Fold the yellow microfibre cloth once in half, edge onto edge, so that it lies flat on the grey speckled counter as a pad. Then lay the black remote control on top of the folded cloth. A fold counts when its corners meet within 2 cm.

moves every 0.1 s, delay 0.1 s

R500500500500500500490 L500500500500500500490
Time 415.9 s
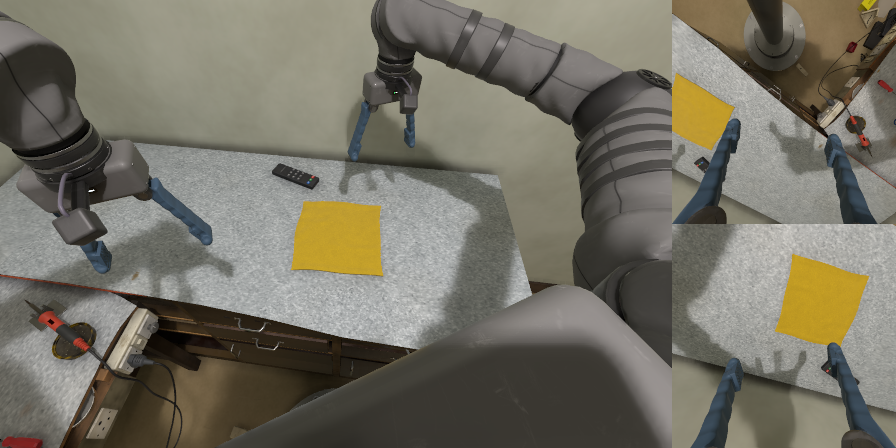C553 R520609381500600500406500466124e591558340 L430594305501600499406500467124e361551263

R498503501500501500500 L505503503501501500500
R494507501500502500477 L513509507502502500477
R489513502500504500500 L525519514503504500500
R484519502500506500471 L537528521505506500464
R481524502500507500500 L547534526506508500500e531524535
R480527502500508500487 L552535528507508500487e535526537
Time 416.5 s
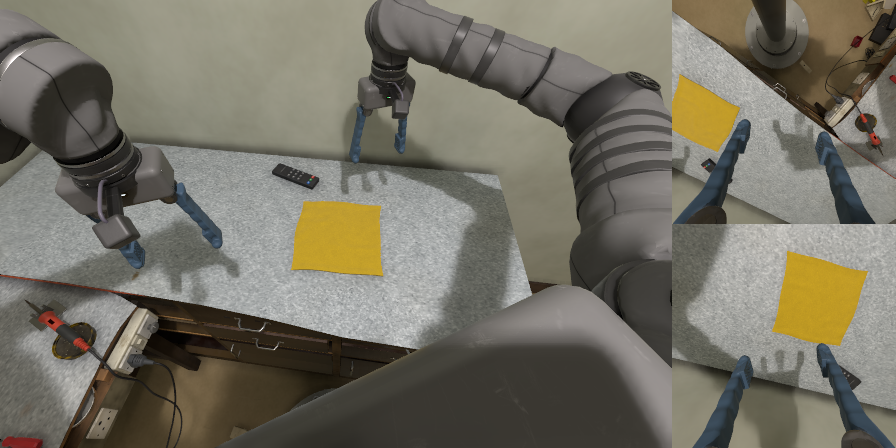C553 R516614382500600499404500471088e587560341 L438600310500600503404501471088e368556271

R480528503500508500500 L551535527507508500500e537526534
R481528503501508500487 L549534526507508500487e535521529
R481529504501508500500 L549535525508508500500e535515527
R482529504501508501487 L551535527508509500487e536508526
R482529504500508501500 L552536528508508500500e539509526
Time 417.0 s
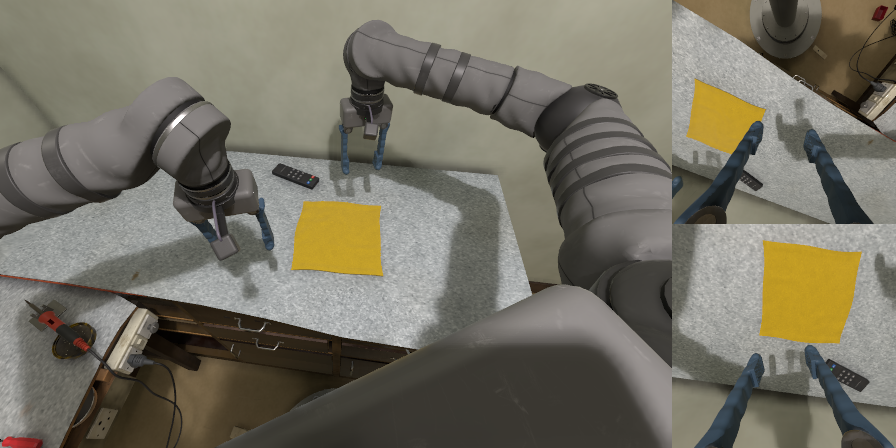C553 R508625383501600499402501482057e580566344 L459615321500599512402502483057e383564285

R482530503500508501487 L552537528508508500487e541507525
R482530501500508500500 L550538527507508500500e541508522
R484531501501508500500 L547539526508509501500e540505520
R485532501501508500500 L544540525508509501500e539507517
R487532501501509501500 L542542523508508501500e538506515
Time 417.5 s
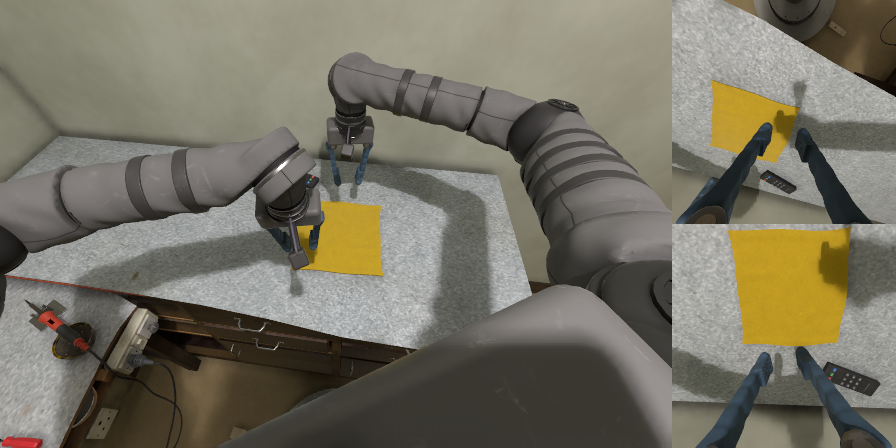C553 R501638384501600499400501494036e573573345 L480631333500598522400502495036e401566295

R489531501501508501500 L538542520507507500500e536509512
R492528502501507501500 L533540517506506500500e533510509
R495523501 L524535513504505500500e526507506
R497516501 L515528508e518506504
R499510500 L507519505
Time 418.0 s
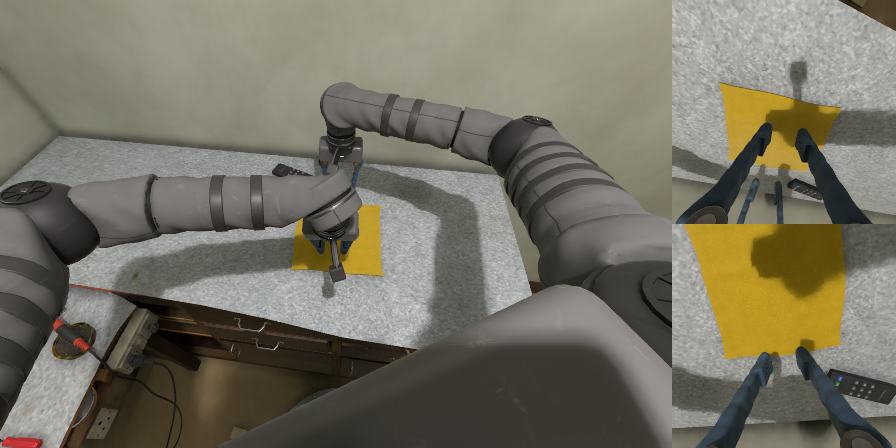C553 R497650385500600500400500504036e570579344 L494648340501596529400500504036e415569299

R499504500500500500500 L503510501
hold
hold
R500500500 L500500500
hold
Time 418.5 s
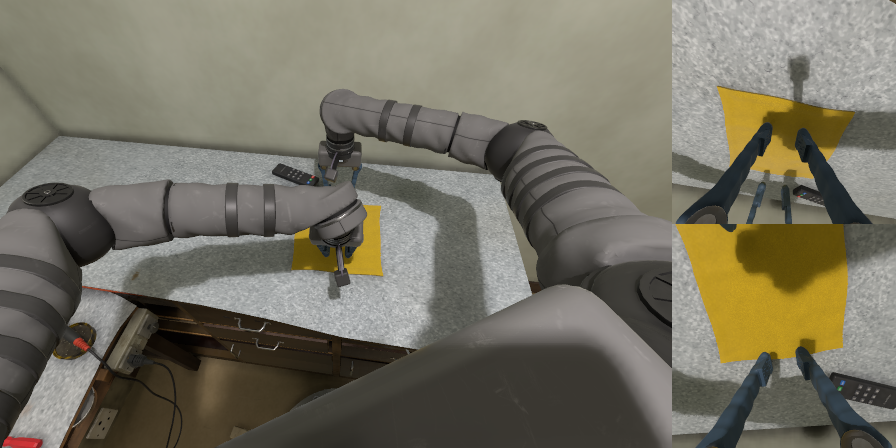C553 R497652385500600500400500504036e569579344 L496651341502595530400500505036e415570299

R501501500 L500501500
R504504498 L502505497
R507509496500501500500 L503510494
R508516495 L504517493500501500500
R507521495 L502522495
R505520497500501500500 L501521498
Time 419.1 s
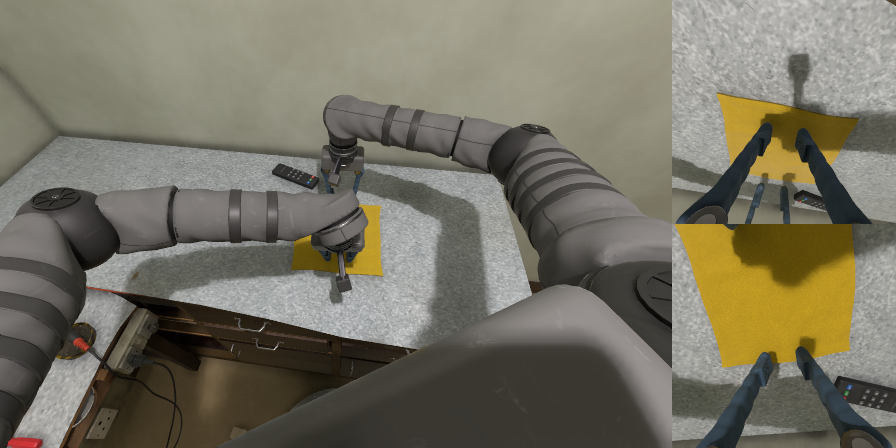C553 R499656383500600500400500505036e571581343 L497656339502595530400500506036e416573298

R503516498 L501517499
R502512499 L501513500
R500510500500500500490 L500510500501500500490e503502500
R499507500 L500507500
R499505500500500500490 L500505500500500500490
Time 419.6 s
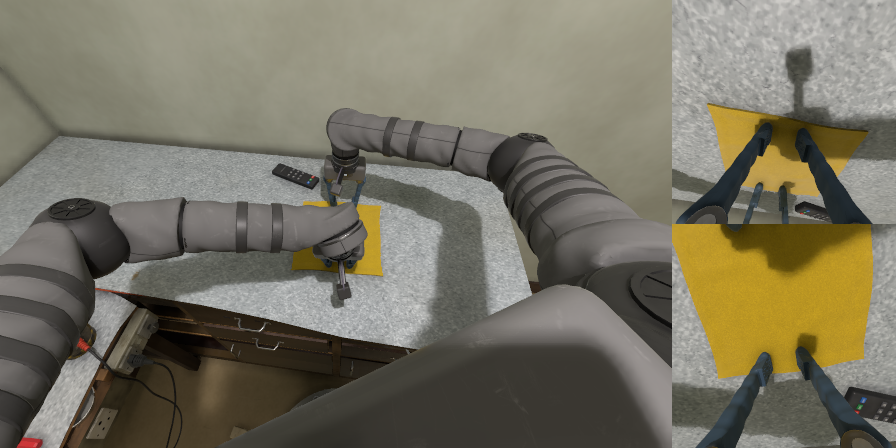C553 R500662383500600500400500505027e571584342 L497661339502595530400500506036e417575298

R500504500500500500490
R501504499500500500490 L501505501
R501503499500500500492
R501503499500500500492 L500505502
L499505501
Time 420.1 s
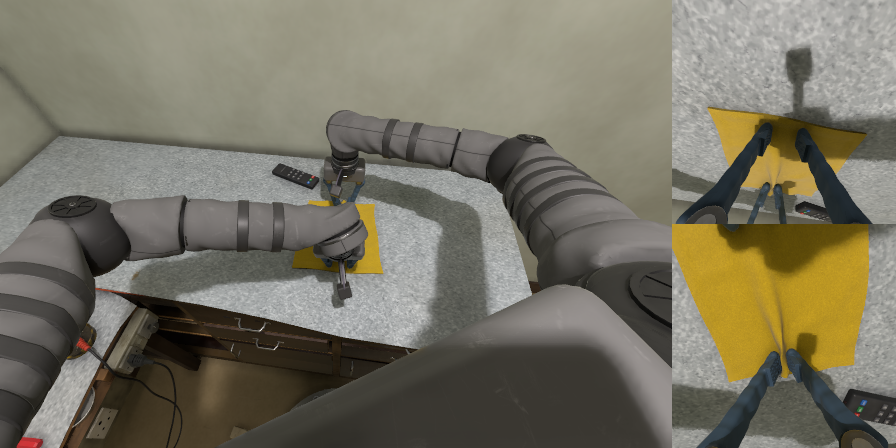C553 R500662383500600500400500505007e571584342 L497661339502595530400500506025e418575298

L498504499500500500490
R501501500 L498503499500500500490
L499502499500500500492
R501500500 L500501499500500500492
R501500500500500499495
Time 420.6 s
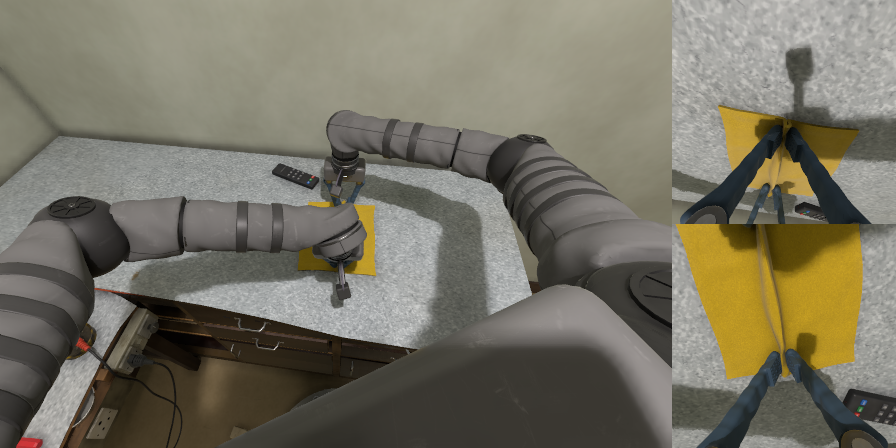C553 R500662383500600500400500505007e572584342 L497661339502595530400500506006e418575298

hold
R500500500
L500500500
hold
hold
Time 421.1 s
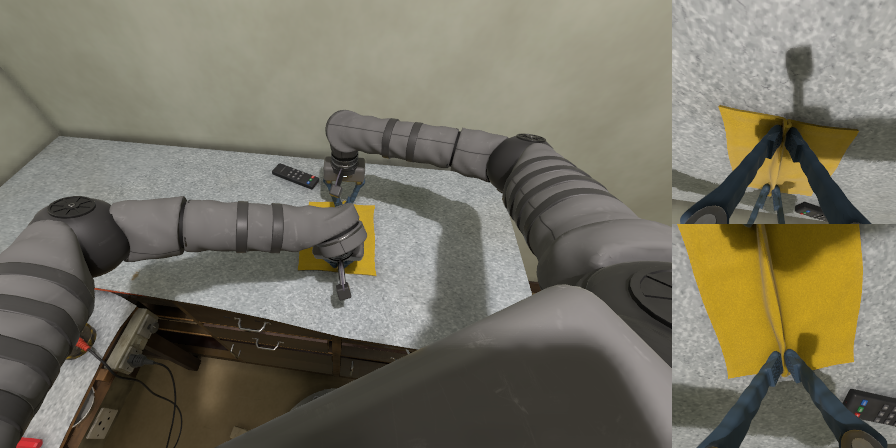C553 R500662382501600500400501505004e571584342 L497661339502595530400500506006e418575298

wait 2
R500494500500500499500 L500495499500501499500
R501486500500500498500 L501487499500501498500
R503473500500500497500 L503473499500501496500
R507461499500500496500 L507461500500500496495
R512451499499500496500 L513451499499500496500
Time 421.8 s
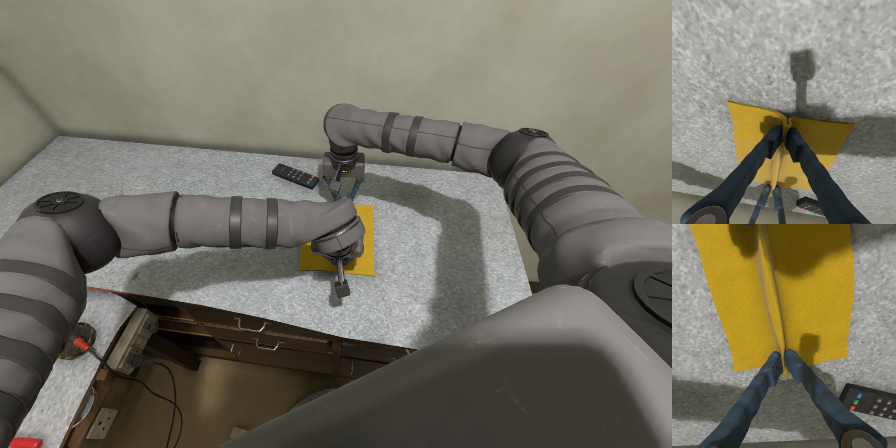C553 R501655382503600500400503505004e572580343 L498654339506595530400504507006e415571298

R517445498499500495500 L519447499499501496500e504474506
R523446500499500495500 L524448499499501496500e508476506
R525451500499500495500 L524452500500501496500e510480505
R522462500499500495500 L521463500500500496500
R515474500499500495500 L516475500500501496500
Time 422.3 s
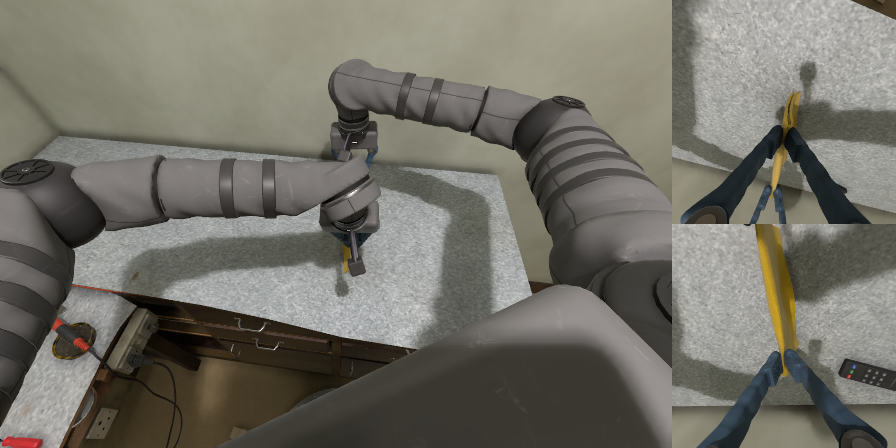C553 R509634382509600500401509505004e578567344 L507633339511595530401510508003e418561301

R504490499499500495500 L505490500499501496500
R494501500499500495500 L494501501500501496500
R482511500499500495500 L482510501500500495500
R473516501500500495500 L473517501500501495500
R466519502500500496500 L464520502500501495500
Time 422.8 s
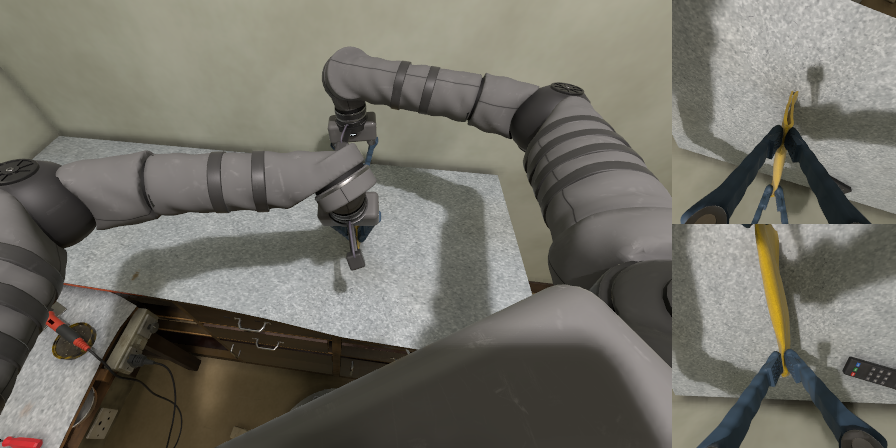C553 R506633382516599499401516505004e571566347 L504633339517594529402515508003e411563299

R462521502500500496500 L459522503500501496500
R459522503500500496500 L457524502499500496500
R456523503 L456526502499500497500e459521477
R457526504501500498500 L457528502
R459529504 L460528503
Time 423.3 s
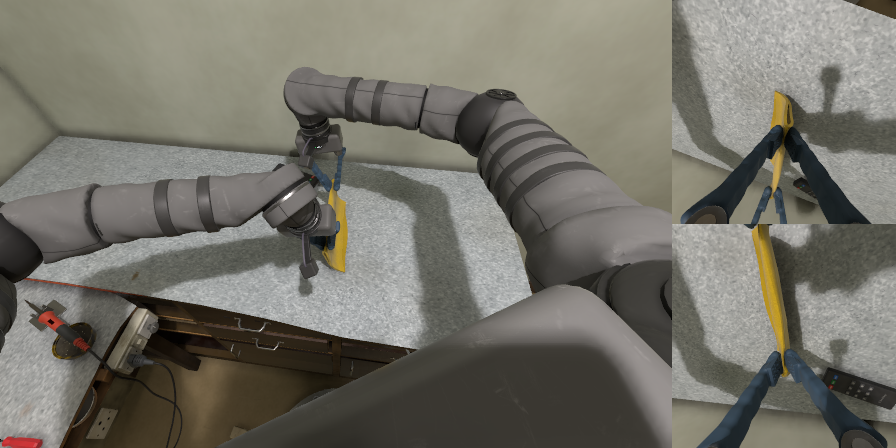C553 R489643383521598498402521505004e550571349 L486643340522593528403521509003e394571290

R465531504 L464529503
R470532503 L469529502
R476530502 L474528502
R480526501 L480526501
R486520500 L486521501
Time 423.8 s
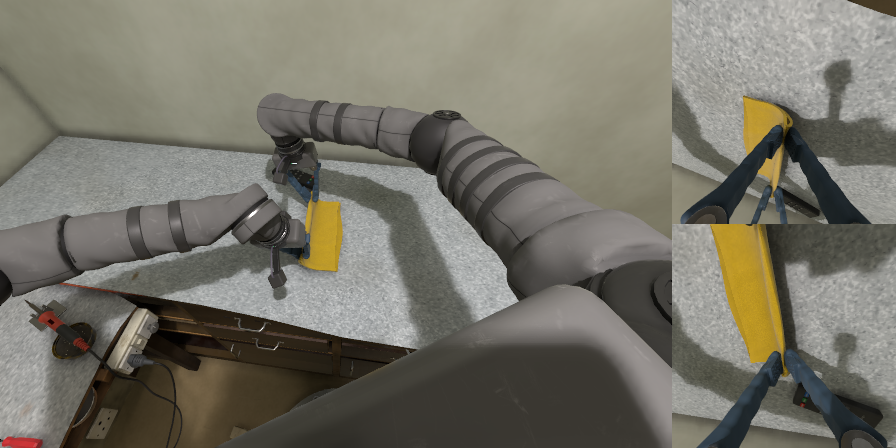C553 R477656384521598498402521505004e535578346 L473655341522593528403521509003e386577283

R491514500500500500522 L491514500501500500522
R495508500 L494508500
R497504500 L496503500
R496500500 L497500500
R496498499 L498498500
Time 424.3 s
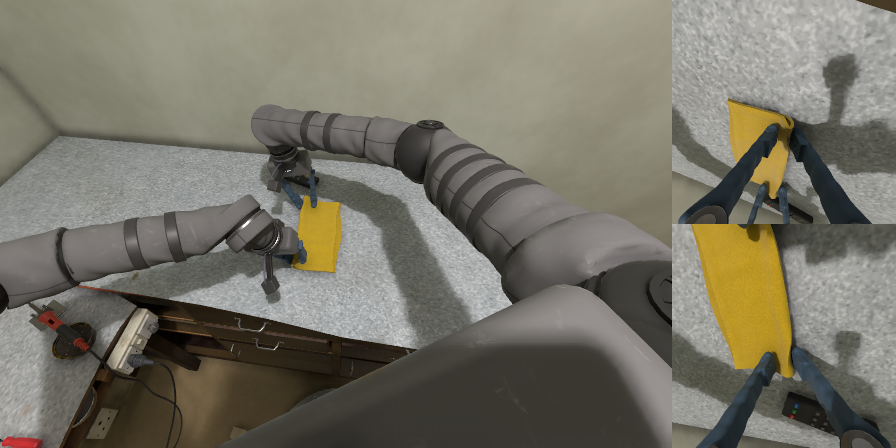C553 R474659384521598498402521505026e531580345 L471659341522593529403520509026e384579282

hold
hold
R500500500
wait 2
R500492500 L500497500
R500484500500499501500 L499493500
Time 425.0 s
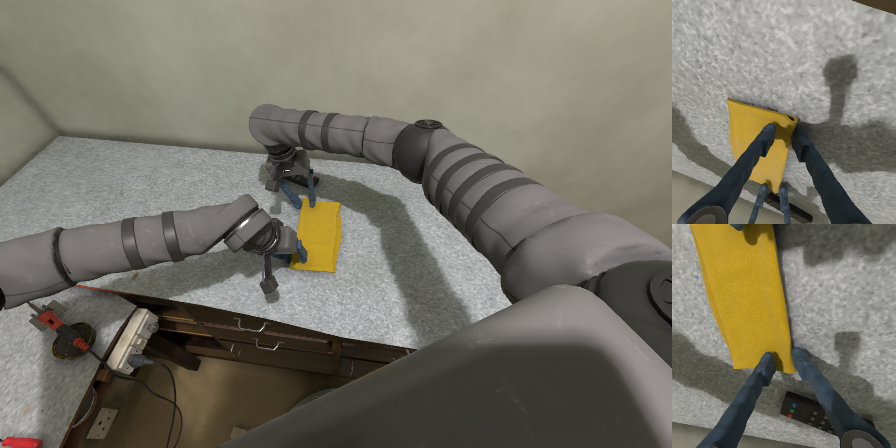C553 R473659384521598498402521505026e531579345 L470659341522593529403520509026e384579281

R499475502500496502500 L499485500
R498472503500492504525 L499480499499500500500
R497471505500486506500 L499474498498499500500
R497472507500482508540 L499471496497498501500e497484503
R496474510500479509540 L498470495497497501500e497483503
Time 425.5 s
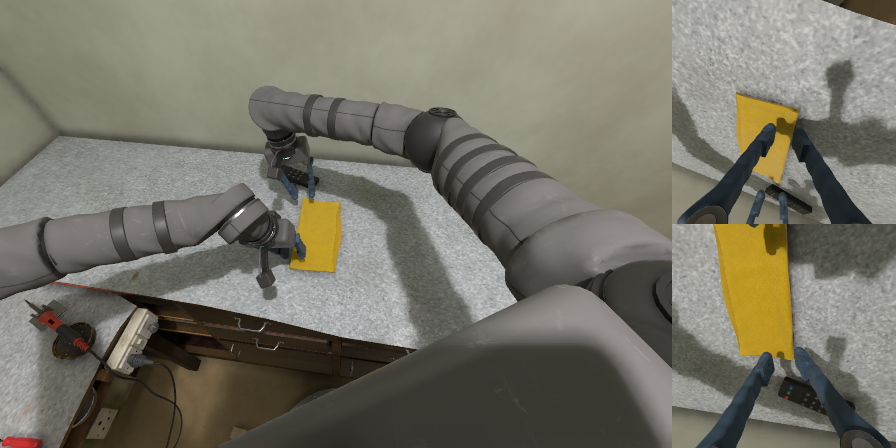C553 R472647386515599501401515492055e537575347 L470650340522593528402520508026e383573282

R495475514500479509530 L497471492496496501500
R494478516501479509500 L495472491496496501500
R493481518502479508500 L493472489496496501500
R492484521503479508500 L492473487496496502500
R492487524503479508500 L491474485496496502500
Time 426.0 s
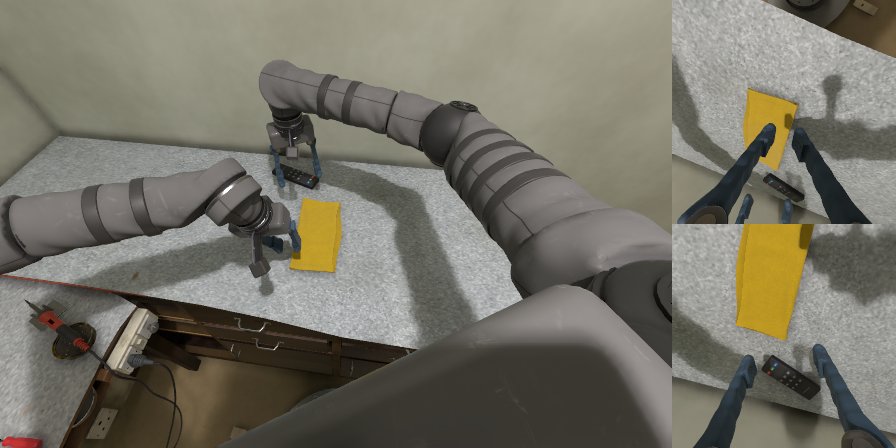C553 R470638392501600505408503462085e541573348 L468638336519595524402519501026e381565282

R492492527504479508500 L490476482495496502500
R492496527505478508500 L488478480495497501500
R492501526506478508500 L487481478496496501500
R491504525506479508500 L487484475496496501500
R492507525507479507500 L487486474496496502500
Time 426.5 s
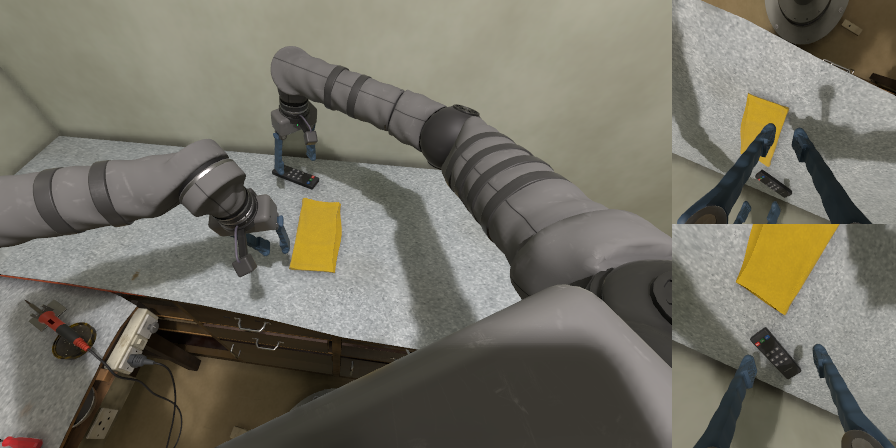C553 R466637403487599509424496435085e541576347 L463629328516597520402517495026e376558280

R492509526507479507500 L487488474496496502500
R493513524508479507500 L486490475496496502500
R493517522509480507500 L486491475496497502500
R493518517509482507500 L487493477496497501500
R494519512508484505500 L489495479497498501500
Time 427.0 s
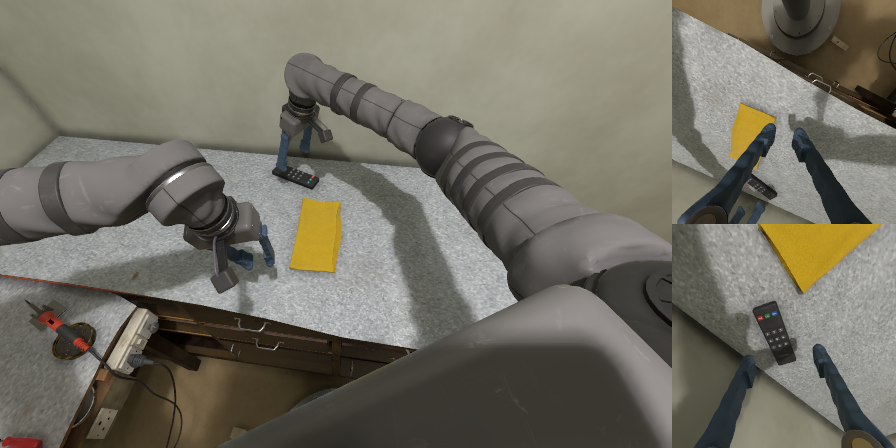C553 R462642413474596514447498415085e540580346 L457625317513598516402514489026e371554275

R495518508505489504500 L492497484e492501492
R497517505503494502500 L494499488
R499511503 L496500493
hold
hold
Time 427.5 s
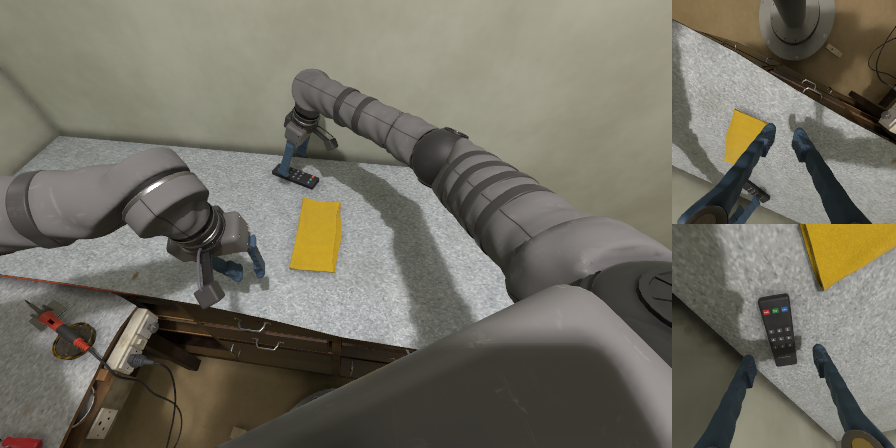C553 R461648415470594515456500410085e539583345 L455624312512598515402514488026e368554272

R500501500 L500500500
hold
hold
R499505501
R498511501
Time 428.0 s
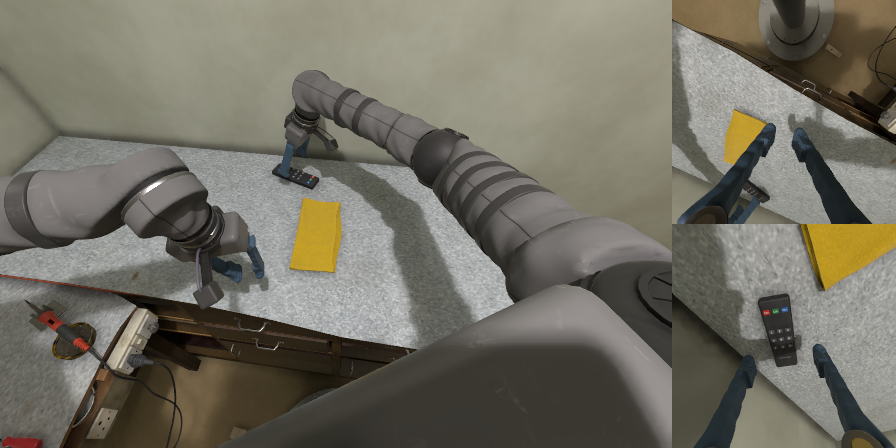C553 R461648415470594515455500410085e539583344 L455624312512598514402514488026e369554272

R498520501
R498526501
R498527501
R499523501
R499517501
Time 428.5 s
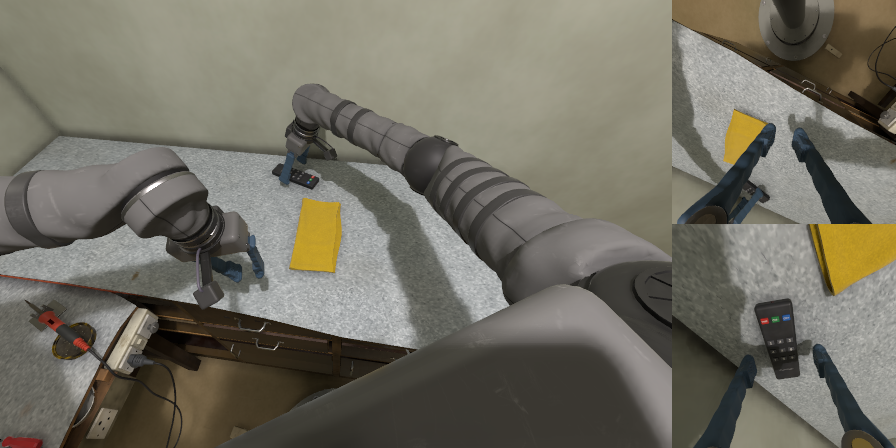C553 R460658416470594515455500410085e535587343 L455624312512598514402514487026e369554272

R500512501
hold
R500503500
hold
R500500500500500500460
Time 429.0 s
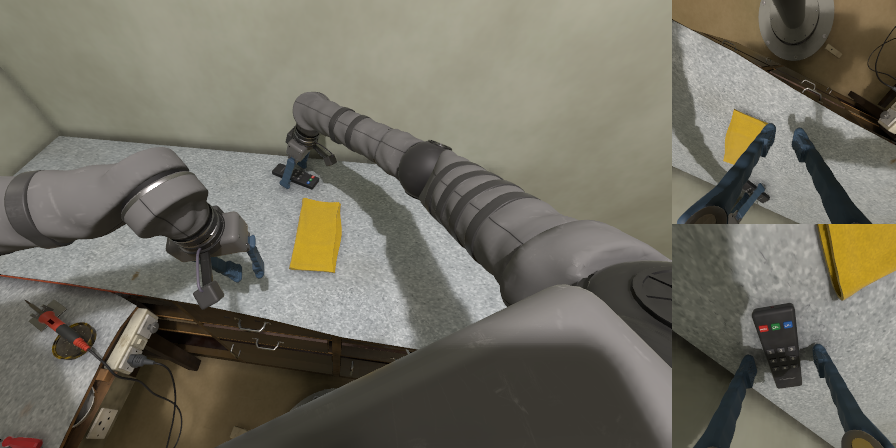C553 R460661416470594515455500410085e534588342 L455624312512598514402514488026e369554272

R500500500500500500460
R500500500500500500460
hold
hold
R500500500500500500466
hold
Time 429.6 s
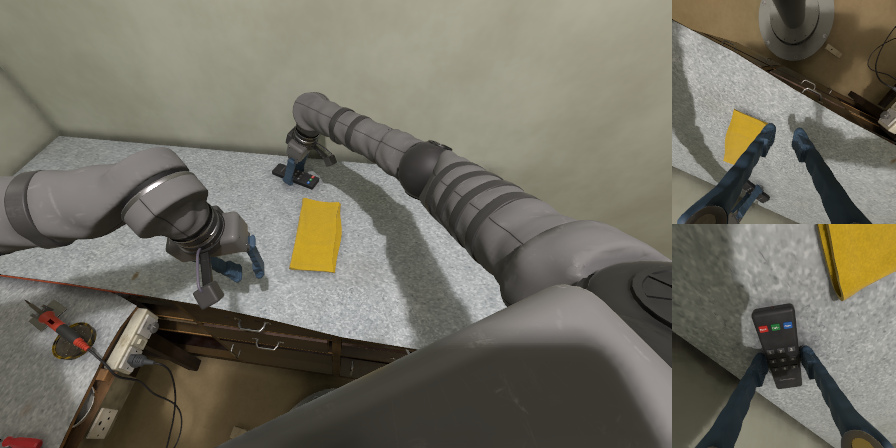C553 R460661416470594515455500410046e534588342 L455624312512598514402514487026e369554272

hold
hold
R500500500500500500494
hold
hold
R500492498
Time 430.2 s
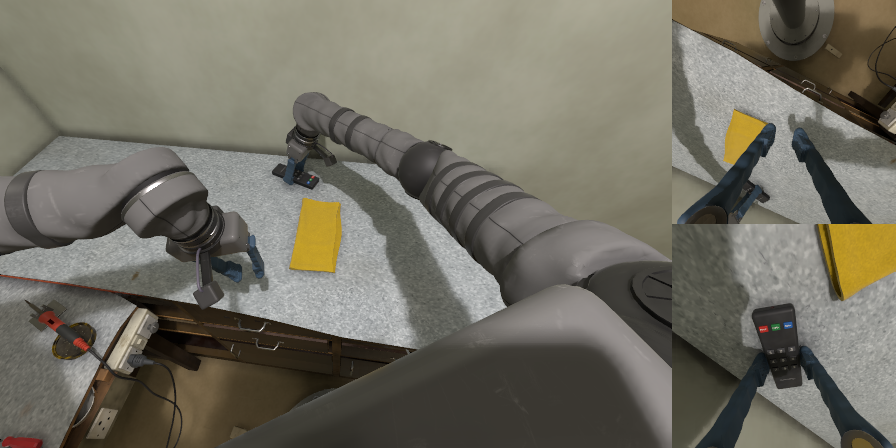C553 R460661416470594515455500410046e534588342 L455624312512598514402514487026e369554272

R500484495
R503476489500505499500
R507474483499511499500
R510476475498517498500
R512479470497521498500
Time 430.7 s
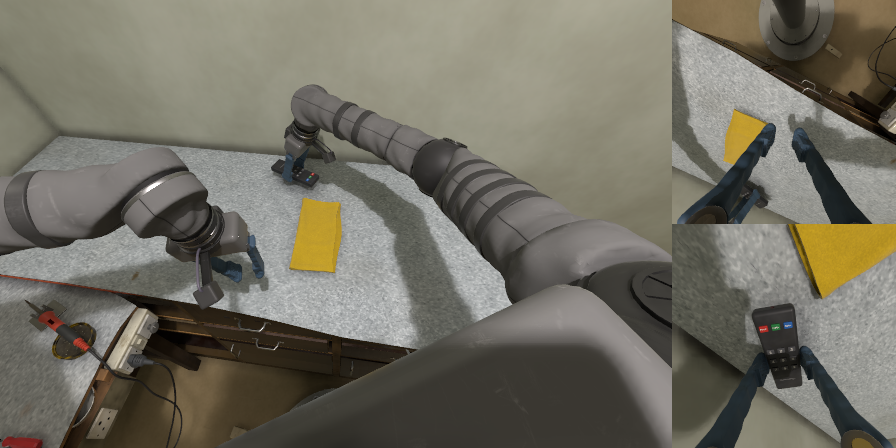C553 R462653411472594518447501416046e543587343 L455624312512598514402514488026e369554272

R513483466497523498500
R514486465497523498500
R515489464498524499500
R514491462498524499500
R515494461499524499500
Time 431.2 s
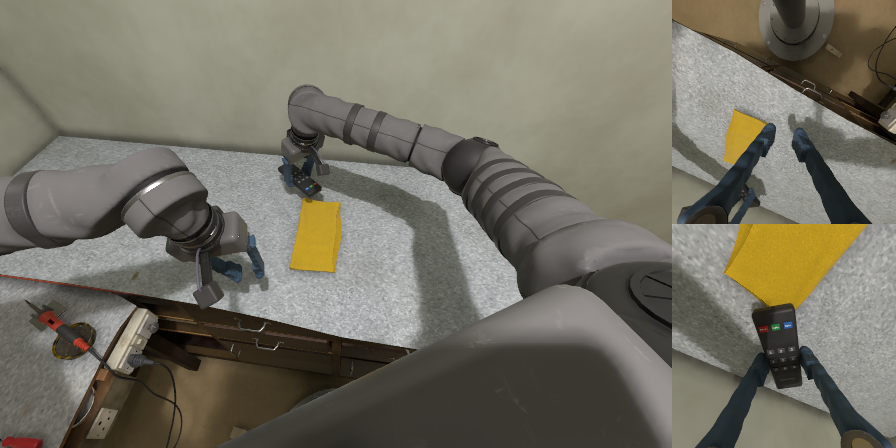C553 R468646397481595524421500438046e555587343 L455624312512598514402514488026e368554272

R515497459499524499500
R516499459499524499500
R516501459500524499500
R515503460501524500500
R515506461501524500500
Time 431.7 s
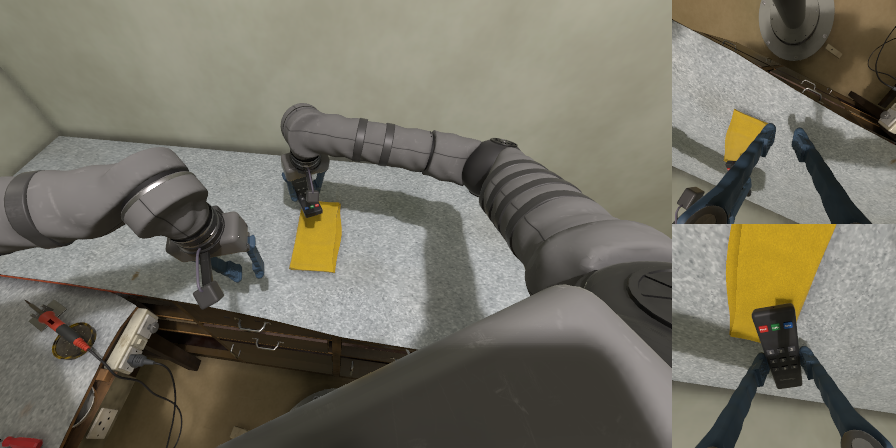C553 R475646380491595530405501468046e562587342 L455624312512598514402514488026e368554272

R515509462502524501500
R515513464502524500500
R513518467502519500500
R510522472501513500500
R507524480
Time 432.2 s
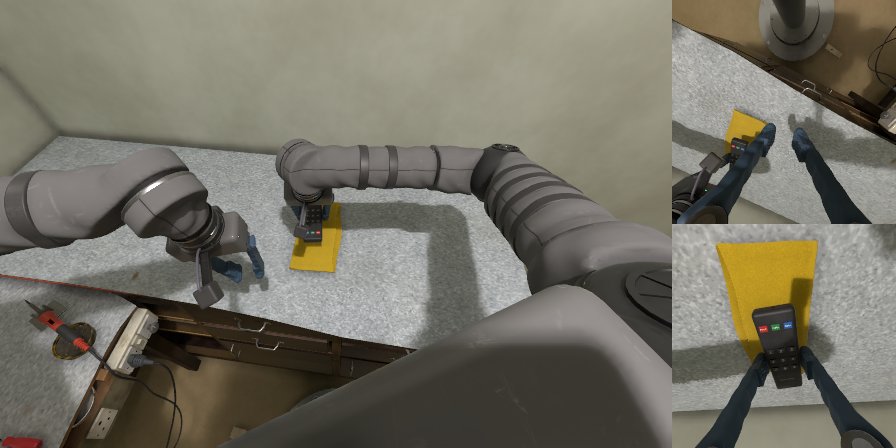C553 R480652365500594534400500498046e564590341 L455624312512598514402514487026e368554272

R505522488
R503517495
R501512499
hold
hold
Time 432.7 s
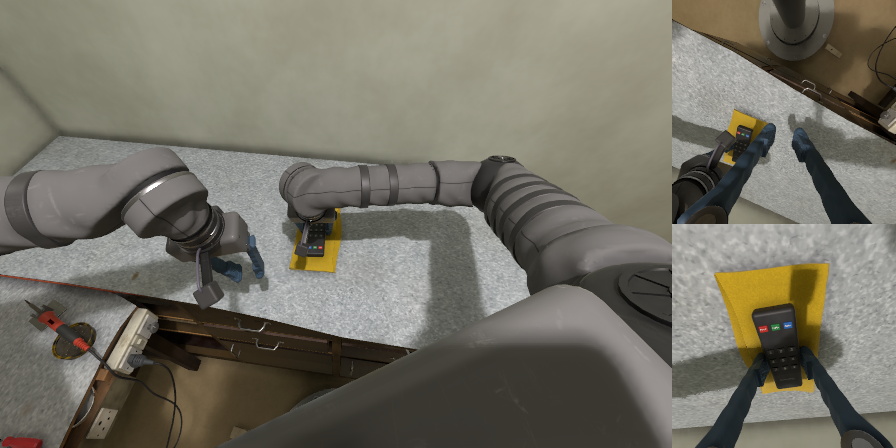C553 R482659362500594534400500500046e565593339 L455624312512598514402514487026e369554272

hold
R500501500500500500526
hold
hold
hold
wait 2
